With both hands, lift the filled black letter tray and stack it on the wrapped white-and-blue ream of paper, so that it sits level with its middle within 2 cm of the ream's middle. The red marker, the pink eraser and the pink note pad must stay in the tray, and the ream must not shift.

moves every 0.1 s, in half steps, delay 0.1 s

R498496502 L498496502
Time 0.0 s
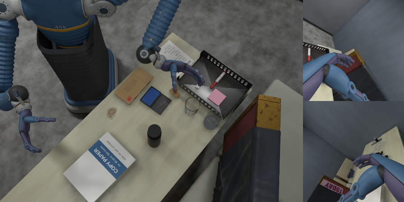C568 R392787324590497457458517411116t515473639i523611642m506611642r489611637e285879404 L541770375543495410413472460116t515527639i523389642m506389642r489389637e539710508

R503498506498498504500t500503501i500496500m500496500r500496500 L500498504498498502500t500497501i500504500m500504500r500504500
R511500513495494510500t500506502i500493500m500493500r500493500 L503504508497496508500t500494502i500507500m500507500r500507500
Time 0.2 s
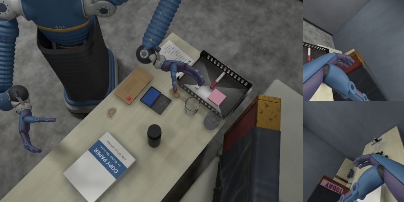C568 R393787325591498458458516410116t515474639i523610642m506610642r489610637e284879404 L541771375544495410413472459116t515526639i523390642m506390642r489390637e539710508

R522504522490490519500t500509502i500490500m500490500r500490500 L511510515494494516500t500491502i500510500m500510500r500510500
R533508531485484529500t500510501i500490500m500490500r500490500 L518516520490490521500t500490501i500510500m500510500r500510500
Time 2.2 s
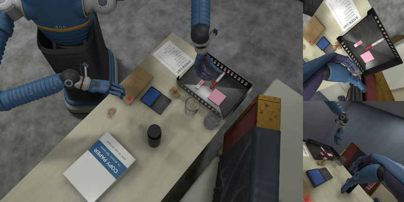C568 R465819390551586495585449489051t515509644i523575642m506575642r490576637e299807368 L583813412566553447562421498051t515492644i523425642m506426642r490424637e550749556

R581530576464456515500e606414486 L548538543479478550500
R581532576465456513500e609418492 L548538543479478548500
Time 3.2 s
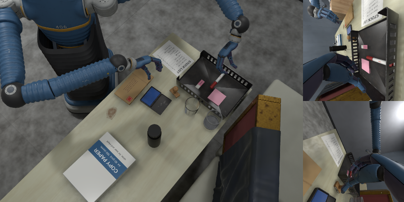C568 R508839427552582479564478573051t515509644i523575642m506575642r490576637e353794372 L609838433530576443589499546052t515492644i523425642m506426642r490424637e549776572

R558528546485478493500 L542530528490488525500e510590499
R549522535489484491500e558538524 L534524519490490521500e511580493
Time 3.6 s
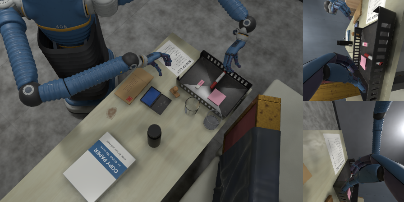C568 R520845435559578479553481582051t515509644i523575642m506575642r490576637e364804377 L617845438522577440584517552052t515492644i523425642m506426642r490424637e550791573

R511502509e521536512 L510502505497496506500e507528489
R503500506498498498500e515518509
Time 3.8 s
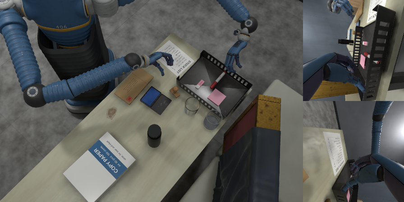C568 R521846436561577479552481583051t515509644i523575642m506575642r490576637e366807378 L619846438521577439583519553052t515492644i523425642m506426642r490424637e550794573

hold
hold
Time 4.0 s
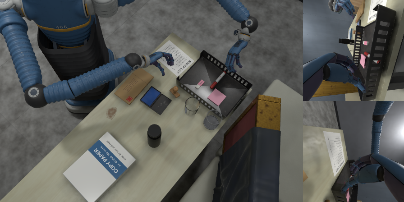C568 R522845436561576479552481584051t515509644i523575642m506575642r490576637e366807378 L619845438521577439582520553052t515492644i523425642m506426642r490424637e550794573

hold
hold
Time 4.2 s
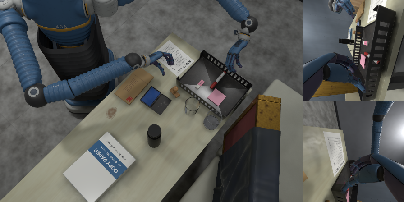C568 R522846436561576479552481584051t515509644i523575642m506575642r490576637e366808378 L619846438521577439582519553052t515492644i523425642m506426642r490424637e550794573

hold
R496494502 L496492502
R496492502
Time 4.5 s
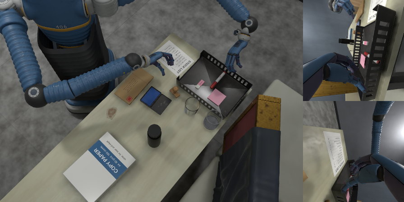C568 R522846436561576479552481584051t515509644i523575642m506575642r490576637e366808378 L619846438521577439582519553052t515492644i523425642m506426642r490424637e550794573

hold
hold
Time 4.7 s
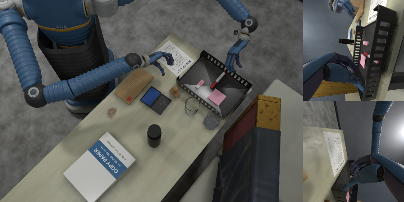C568 R521845436561576479552481584051t515509644i523575642m506575642r490576637e366807378 L618845438521577439582519553052t515492644i523425642m506426642r490424637e550794573

hold
Le507514489
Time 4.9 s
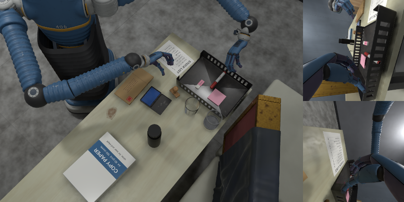C568 R521845436561576479552481584051t515509644i523575642m506575642r490576637e366807378 L618845438521577439582519553052t515492644i523425642m506426642r490424637e550794573

Le505532490
Le503542492
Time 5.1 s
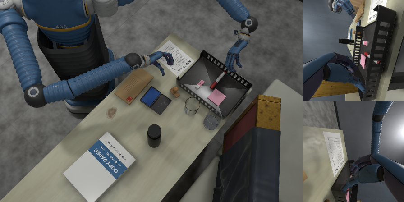C568 R521845436561576479552481584051t515509644i523575642m506575642r490576637e366807378 L618845438521577439582519553052t515492644i523425642m506426642r490424637e550795573

Le503546490
Le503544490
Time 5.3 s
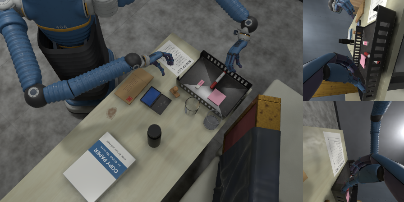C568 R522845436561576479552481584051t515509644i523575642m506575642r490576637e366808378 L618845438521577439582519553052t515492644i523425642m506426642r490424637e550801573

Le503544490
R498494502500500500500 Le501544488
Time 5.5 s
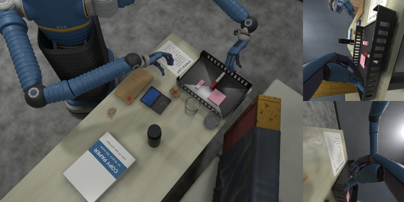C568 R522845436561576479552481584051t515509644i523575642m506575642r490576637e366807378 L618845438521577439583519553052t515492644i523425642m506426642r490424637e549805573

Le501544488
L498492500e501542486
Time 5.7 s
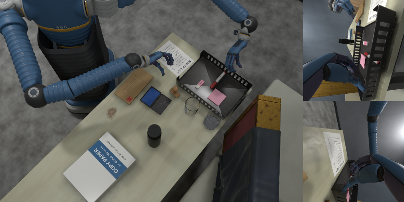C568 R521845436561577480552481584051t515509644i523575642m506575642r490576637e366808378 L618845438521577439582519553052t515492644i523425642m506426642r490424637e549808573

Le501538486
hold
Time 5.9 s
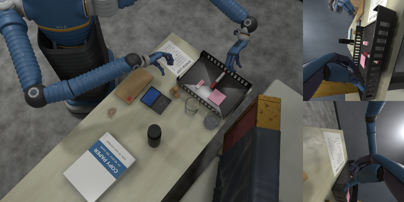C568 R521845436561577480552481584051t515509644i523575642m506575642r490576637e366807378 L618845438521576439582519553052t515492644i523425642m506426642r490424637e549814572

hold
hold
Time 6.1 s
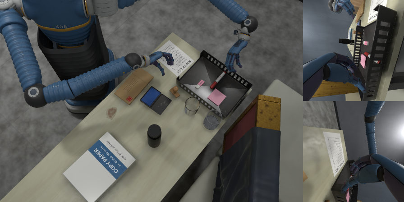C568 R521845436561577480552481584051t515509644i523575642m506575642r490576637e366808378 L618845438521577439582519553052t515492644i523425642m506426642r490424637e549814572

L504500498i500501500m500501500r500501500
L512508497t500496500i500504500m500504500r500505500
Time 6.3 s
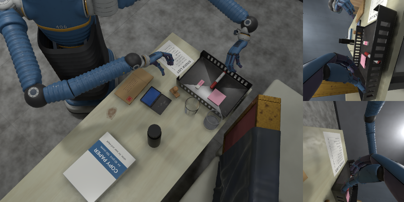C568 R521845436561577480552481584051t515509644i523575642m506575642r490576637e366808378 L618845438521577439582519553052t515492644i523425642m506426642r490424637e549814572

L517522494i500505500m500505500
L519532492500500498500t500496500i500505500m500505500r500505500
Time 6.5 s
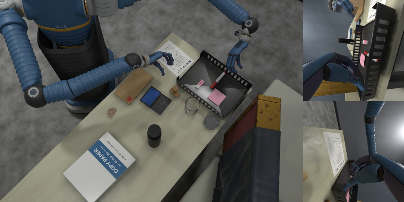C568 R521845436561577480552481584051t515509644i523575642m506575642r490576637e366808378 L621848437521577439582519553045t515489644i523429642m506429642r490429637e550814570

L515534491t500495500i500505500m500505500r500505500
L511534491t500495500i500505500m500505500r500505500
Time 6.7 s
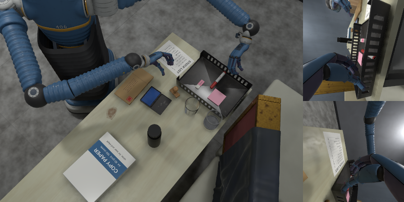C568 R521845436561577480552481584051t515509644i523575642m506575642r490576637e366808378 L622851436521577439583519553041t515487644i523431642m506431642r490430637e550815569

L507530495t500495500i500505500m500505500r500505500
L504524496t500495500i500505500m500505500r500505500
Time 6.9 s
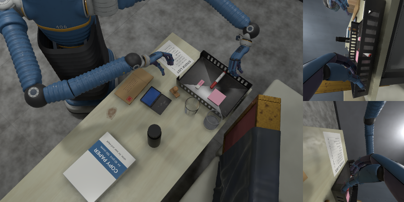C568 R521845436561577480552481584051t515509644i523575642m506575642r490576637e366807378 L624856435521577439583519553032t515482644i523435642m506436642r490435637e551816567

L502516498t500495500i500505500m500505500r500505500
L500508498t500495500i500505500m500505500r500505500
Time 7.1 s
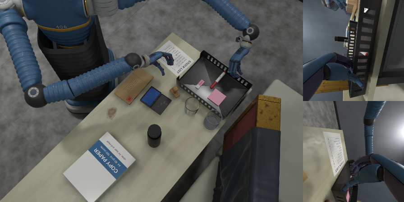C568 R521845436561577480552481584051t515509644i523575642m506575642r490576637e366807378 L624858435521577439583519553027t515480644i523438642m506438642r490437637e551816566

L500502500t500495500i500505500m500505500r500505500
Lt500495500i500501500m500505500r500505500
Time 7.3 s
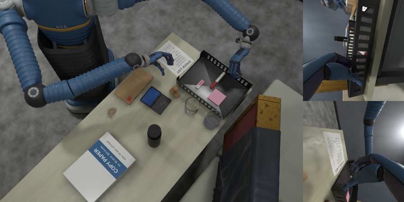C568 R521845436561577480552481584051t515509644i523575642m506575642r490576637e366807378 L625859434522577439583519553020t515476644i523440643m506442642r490441637e552816566

Lt500495500m500505500r500505500
Lt500495500i500499500m500502500r500505500
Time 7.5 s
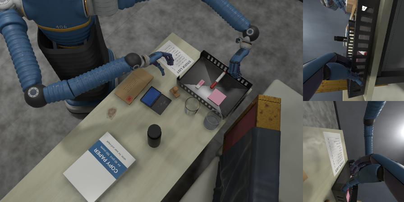C568 R521845436561577480552481584051t515509644i523575642m506575642r490576637e366807378 L625859434522577439583519553016t515474644i523441642m506444642r490444637e552816566

Lt500496500m500499500r500505500
Lt500496500m500499500r500501500
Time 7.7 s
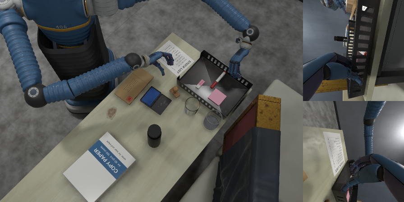C568 R521845436561577480552481584051t515509644i523575642m506575642r490576637e366808378 L625859434522577439583519553013t515470644i523440642m506444642r490447638e552816566

Lt500497499
Lt500497499
Lt500497499
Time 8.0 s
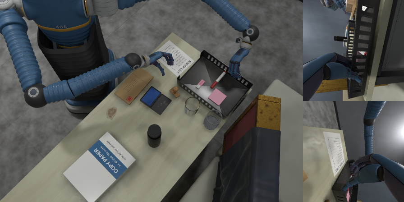C568 R521845436561577480552481584051t515509644i523575642m506575642r490576637e366808378 L625859434522577439583519553011t515468644i523440642m506444642r490446638e552816566

Lt500495500
Lt500496500i500504499m500502499r500502499
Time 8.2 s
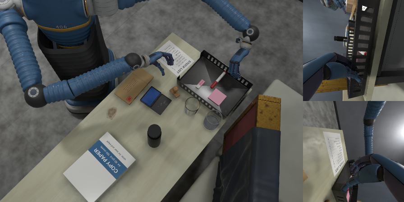C568 R521845436561577480552481584051t515509644i523575642m506575642r490576637e366808378 L625859434522577439583519553008t515465644i523440642m506444642r490446638e552816566

Lt501486499i499509497m500505498r500503499
Lt502476496i498514495m500508497r500504498
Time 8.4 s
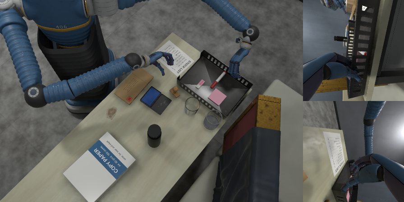C568 R521845436561577480552481584051t515509644i523575642m506575642r490576637e366808378 L625859434522577439583519553003t515462644i523443642m506445642r490447638e552816566

Lt502469493i497516493m500509496r500505498
hold
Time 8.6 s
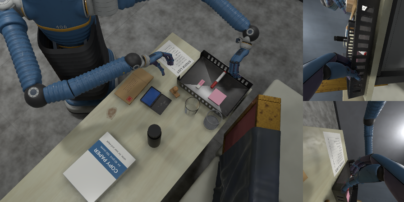C568 R521845436561577480552481584051t515509644i523575642m506575642r490576637e366808378 L625860434522577440583519553000t515459643i523444641m507447642r489448637e552816566

Lt503470492i498516493m500510496
hold
Lm499510496
L496494504
hold
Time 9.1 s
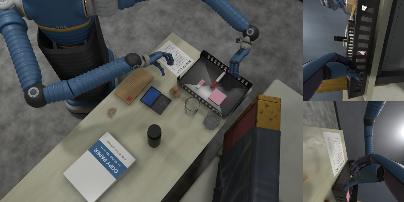C568 R521845436561577480552481584051t515509644i523575642m506575642r490576637e366807378 L625860434521577439583519553000t515459643i523445641m506447642r489448637e552816566

hold
hold
L498490502502504498500
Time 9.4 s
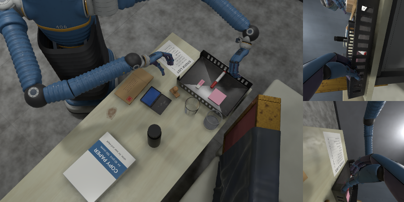C568 R521845436561577480552481584051t515509644i523575642m506575642r490576637e366807378 L625859435521577439583519553000t515459643i523445641m506447642r489448637e552816566

L498484500502508496500
L496480498504512496500
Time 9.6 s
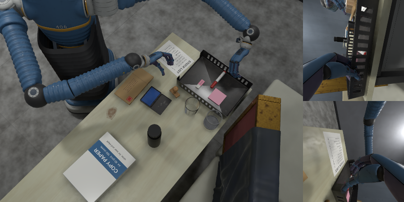C568 R521845436561577480552481584051t515509644i523575642m506575642r490576637e366807378 L624858434521577439585517551000t515459643i523444641m506447642r489448637e552816565

L496480500506514497500
L493480509504514496500
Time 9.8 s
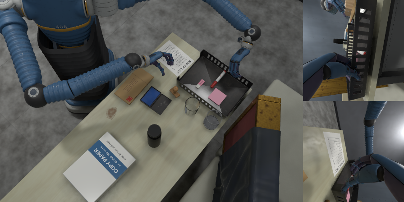C568 R521845436561577480552481584051t515509644i523575642m506575642r490576637e366807378 L624857434518578440587515547000t516459643i524444642m506448642r489449637e553814563

L486482519504510496500
L479488532502506498500
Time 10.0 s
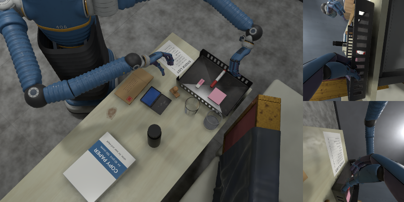C568 R521845436561577480552481584051t515509644i523575642m506575642r490576637e366807378 L624856435517578440589514544000t516459643i524444642m506448642r489449637e554814563

L474492542
L466494545
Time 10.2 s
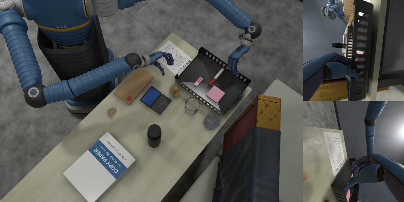C568 R521845436561577480552481584051t515509644i523575642m506575642r490576637e366807378 L621856440517579441589513543000t516459643i523444642m506448642r489450637e551814568

L454494542
R498496502 L448494539500502502500
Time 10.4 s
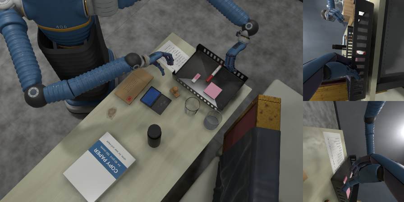C568 R521845436561577480552481584051t515509644i523575642m506575642r490576637e366807378 L616855444517579441589513543000t516459643i523444642m506448642r489450637e548815573

L446494537
L446496537
